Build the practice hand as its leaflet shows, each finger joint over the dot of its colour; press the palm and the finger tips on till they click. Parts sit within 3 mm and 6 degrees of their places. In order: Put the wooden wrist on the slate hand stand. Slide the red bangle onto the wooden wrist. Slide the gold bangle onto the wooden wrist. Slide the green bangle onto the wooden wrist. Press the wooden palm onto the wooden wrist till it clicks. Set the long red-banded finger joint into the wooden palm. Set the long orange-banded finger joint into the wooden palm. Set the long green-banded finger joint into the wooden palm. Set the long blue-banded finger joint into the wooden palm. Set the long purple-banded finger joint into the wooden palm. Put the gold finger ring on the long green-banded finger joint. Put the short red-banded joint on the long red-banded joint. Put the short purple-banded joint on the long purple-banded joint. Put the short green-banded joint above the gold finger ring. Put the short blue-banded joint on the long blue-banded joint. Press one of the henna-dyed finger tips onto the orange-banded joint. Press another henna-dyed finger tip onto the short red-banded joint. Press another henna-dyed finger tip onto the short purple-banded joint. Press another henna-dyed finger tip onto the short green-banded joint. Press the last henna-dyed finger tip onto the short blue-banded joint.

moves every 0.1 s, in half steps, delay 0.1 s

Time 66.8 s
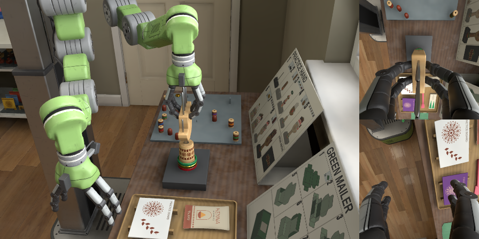C533 R438661409499600501594501466126t518426647i518574647m482574647r482426647e425624480 L499638477500600500599500484019t519516646i518481646m482482646r482517645e465598543

L498498506
L499502504
L498504501
hold
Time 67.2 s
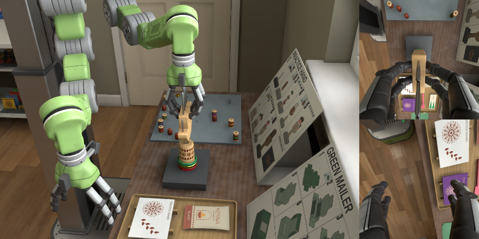C533 R438661409499600501594501466126t518426647i518574647m482574647r482426647e425624480 L499639478500600500599500484019t519516646i518481646m482482646r482517645e465598543

L499500502501500498500
hold
hold
L499496504500500500500
hold
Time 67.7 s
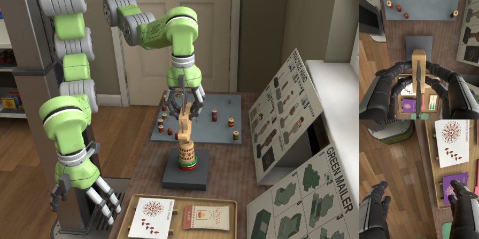C533 R438661409499600501594501466126t518426647i518574647m482574647r482426647e425624480 L499639477500600501599500484019t519516646i518481646m482482646r482517645e465598543

hold
L499506502
L498516501
L499522504
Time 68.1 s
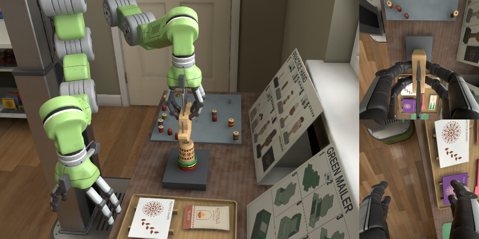C533 R438661409499600501594501466126t518426647i518574647m482574647r482426647e425624480 L499640478500600501599500484019t519516646i518481646m482482646r482517645e465599543

L499524504
L499518502
L498512501
L497508503
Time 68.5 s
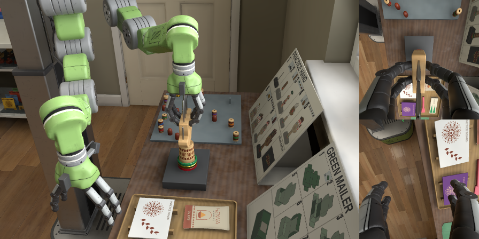C533 R438661409499600501594501466126t518426647i518574647m482574647r482426647e425624480 L499645478500600501599500484019t519516646i518481646m482482646r482517645e465602544

L499506504
L499506504
L499508504
hold
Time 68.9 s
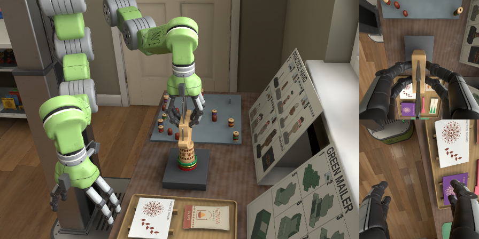C533 R438661409500600501594501466126t518426647i518574647m482574647r482426647e425624480 L499646478500600501599500484019t519516646i518481646m482482646r482517645e465602544

hold
L499504502
L499500502
L499498502
hold
L499496502
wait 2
L499498502t500487495i500522491m500521492r500481492
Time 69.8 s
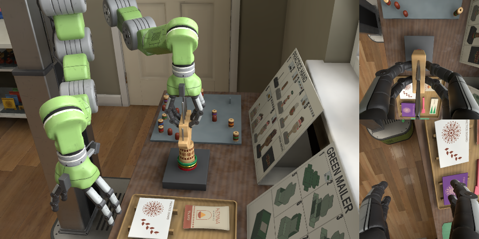C533 R438661409499600501594501466126t518426647i518574647m482574647r482426647e425624480 L499646478500600501599500484019t519516646i518481646m482482646r482517646e465602544

Lt500501500i500501500m500501500r500499500
Li500499500m500499500r500501500
Lt500501500i500499500m500499500r500501500
Lt500501500i500499500m500499500r500501500
Lt500502500i500499500m500499500r500502500
Lt500509500i500492500m500492500r500509500
Lt500510500i500490499m500490499r500510500
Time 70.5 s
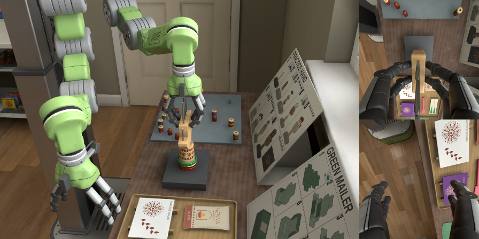C533 R438661409499600501594501466126t518426647i518574647m482574647r482426647e425624480 L499646477500600501599500484026t519519646i518477647m482478647r482520646e465602544

Li500493500m500493500
Li500498500
hold
Lt500501500
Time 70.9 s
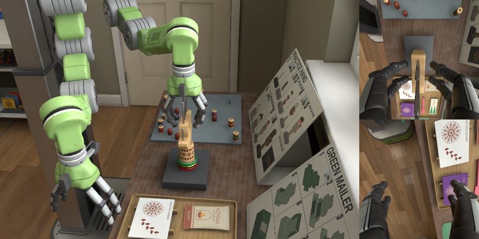C533 R438661409499600501594501466126t518426647i518574647m482574647r482426647e425624480 L499646478500600501599500484043t519529646i518470646m482470647r482529646e465602544

L498492501
L498480501
L499460502
L499436504
L499418504
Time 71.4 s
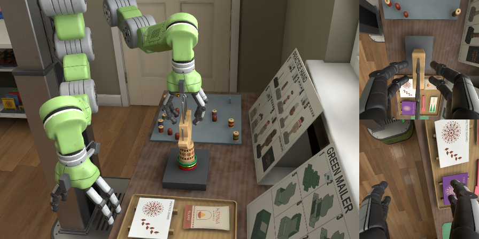C533 R438661409499600501594501466126t518426647i518574647m482574647r482426647e425624480 L499642477500600501599500484044t519530646i518470646m482470647r482530646e465600543

L499414502
L500422508
L500436516
L503464538502498501500t500496500i500505500m500505500r500496500
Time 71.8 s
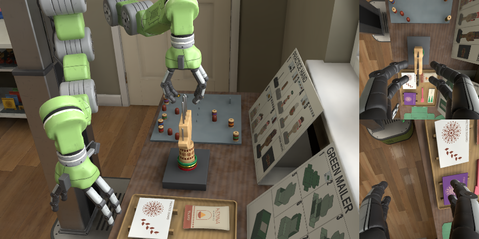C533 R438661409499600501594501466126t518426647i518574647m482574647r482426647e425624480 L499624478500600501599500484044t519530646i518470646m482470647r482530646e466588543

L508492566500494500500
L512516588500490500500t500496500m500505500
L517534600502486501500i500504499m500504499r500497500
L516546603502482501500t500492498i500513497m500513497r500488497
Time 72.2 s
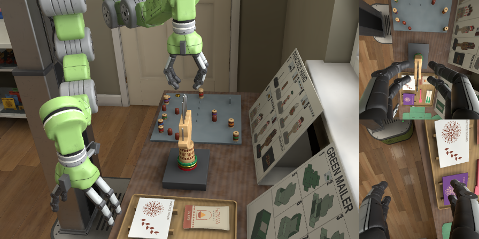C533 R438661409500600502594501466126t518426647i518574647m482574647r482426647e425624480 L501621490501600500599499488035t519526646i518474646m482474647r482526646e464587553

L517552602502476501500t500499500i500502500m500502500r500499500
Re501502498 L516554597502474501500t500494499i500508498m500508498r500492498e478520575
L516554597502474501500t500503502i500494502m500494502r500505502e477522571
L515554599502472501500t500503501e479542563
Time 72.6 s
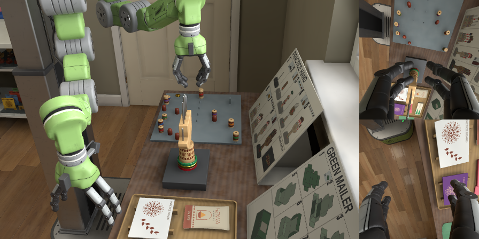C533 R438661409500600502594501466126t518426647i518574647m482574647r482426647e425624479 L505632512500600500600500504024t519522646i518481645m482481645r482520645e460595570

L517556602502472501500
L517554602502474501500
L517554602502474501500m500499500
L517554600502474501500
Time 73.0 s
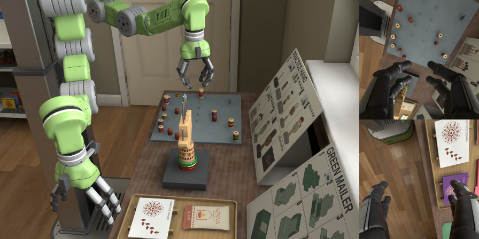C533 R438661409499600502594501466126t518426647i518574647m482574647r482426647e426625479 L509643533500600500597500524032t519524647i518476647m482476647r482524647e455605583

L519554600502472501500
L519556602502472501500
L517556602501474498500
L515554599501474498500
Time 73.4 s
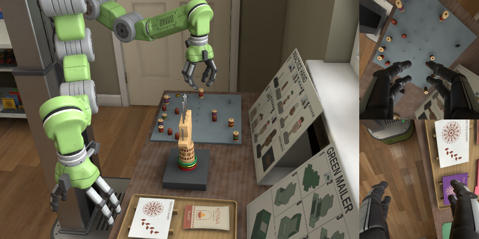C533 R438661409500600502594501466126t518426647i518574647m482574647r482426647e426625479 L513655555499600500590501544032t519525647i518476647m482476647r482524647e450613593

L516554597502474501500
L516550591502476501500e485516519
L513544584502478499500
L508538570502484499500
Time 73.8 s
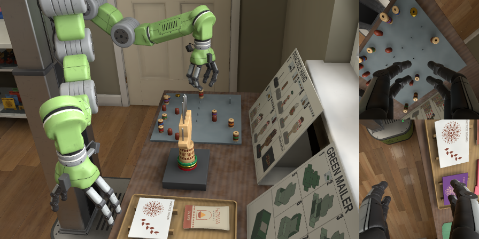C533 R438661409500600502594501466126t518426647i518574647m482574647r482426647e426625479 L517667575499600500580501560032t519525647i518476647m482476647r482524647e446619598

L508530556501488498500
L505522543501492498500
L503514528
L500506515
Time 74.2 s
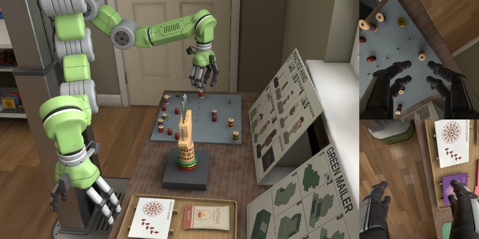C533 R438661409499600501594501466126t518426647i518574647m482574647r482426647e426625479 L519674588500600500573500568032t519525647i518476647m482476647r482524647e444622600

L500502506
hold
hold
hold
hold
